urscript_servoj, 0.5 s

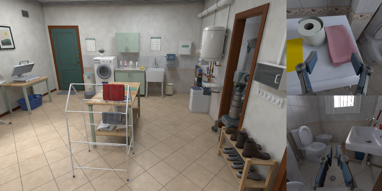R joints -1 -3 -11 130 -164 38 -17, 513 -91 968, 94 35 0, 35 -94 0, 10. L joints 45 13 6 95 -45 -106 -137, 545 519 998, 14 80 -59, 99 -17 0, 81. Torso joints 322. Base. Camera -1409 -2727 1711, -7 94 -32, 100 8 0
servoj([-0.0177, -0.0590, -0.1908, 2.2769, -2.8677, 0.6624, -0.2895]) # right
rq_move(228) # right
servoj([0.7811, 0.2226, 0.1032, 1.6558, -0.7939, -1.8427, -2.3937]) # left
rq_move(40) # left
set_torso([0.322])
set_base([0.000, 0.000, 0.0000])

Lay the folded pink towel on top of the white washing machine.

halt
